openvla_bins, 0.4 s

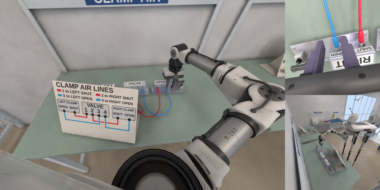R 176 -63 707, 0 65 76, -99 9 -7, 28. Base. Head 16 49. Camera 623, 0 -66 -76

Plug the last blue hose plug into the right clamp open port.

132 125 84 127 128 128 161 128 128 128 128 128
